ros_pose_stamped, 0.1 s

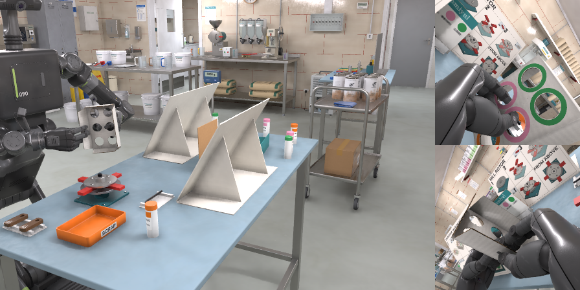R 379 -28 1028, -4 100 -1, 100 4 0, 0, tips 15 42 123, 24 51 125, 6 53 125, -10 43 56, -22 42 51. L 418 28 1030, 48 -88 3, -87 -48 -6, 1, tips 15 -36 124, 16 -59 125, 7 -44 68, -10 -41 60, -22 -40 54. Base. Camera 1470 -910 1380, -49 82 -30, 86 52 -1
right_pose: {position: {x: 0.3785, y: -0.0278, z: 1.0284}, orientation: {x: -0.493, y: -0.510, z: -0.487, w: 0.509}}
right_gripper: {position: 0.0000}
right_thumb: {thumb_x: 0.0148, thumb_y: 0.0422, thumb_z: 0.1234}
right_index: {index_x: 0.0241, index_y: 0.0513, index_z: 0.1252}
right_middle: {middle_x: 0.0060, middle_y: 0.0532, middle_z: 0.1248}
right_ring: {ring_x: -0.0104, ring_y: 0.0429, ring_z: 0.0561}
right_little: {little_x: -0.0220, little_y: 0.0415, little_z: 0.0506}
left_pose: {position: {x: 0.4182, y: 0.0285, z: 1.0297}, orientation: {x: 0.590, y: -0.374, z: 0.627, w: 0.345}}
left_gripper: {position: 0.0010}
left_thumb: {thumb_x: 0.0151, thumb_y: -0.0355, thumb_z: 0.1245}
left_index: {index_x: 0.0157, index_y: -0.0594, index_z: 0.1248}
left_middle: {middle_x: 0.0068, middle_y: -0.0436, middle_z: 0.0675}
left_ring: {ring_x: -0.0097, ring_y: -0.0412, ring_z: 0.0600}
left_little: {little_x: -0.0217, little_y: -0.0404, little_z: 0.0543}
base: {forward: 0.0000, left: 0.0000, turn_left: 0.000}

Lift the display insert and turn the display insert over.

right_thumb: {thumb_x: 0.0221, thumb_y: 0.0804, thumb_z: 0.0998}
right_index: {index_x: 0.0176, index_y: 0.0289, index_z: 0.1125}
right_middle: {middle_x: 0.0044, middle_y: 0.0321, middle_z: 0.1108}
right_ring: {ring_x: -0.0107, ring_y: 0.0431, ring_z: 0.0560}
right_little: {little_x: -0.0216, little_y: 0.0416, little_z: 0.0506}
left_pose: {position: {x: 0.4196, y: 0.0274, z: 1.0302}, orientation: {x: 0.583, y: -0.384, z: 0.621, w: 0.356}}
left_gripper: {position: 0.0000}
left_thumb: {thumb_x: 0.0160, thumb_y: -0.0410, thumb_z: 0.1225}
left_index: {index_x: 0.0161, index_y: -0.0557, index_z: 0.1239}
left_middle: {middle_x: 0.0068, middle_y: -0.0436, middle_z: 0.0674}
left_ring: {ring_x: -0.0097, ring_y: -0.0422, ring_z: 0.0590}
left_little: {little_x: -0.0215, little_y: -0.0404, little_z: 0.0541}
base: {forward: 0.0000, left: 0.0001, turn_left: 0.000}
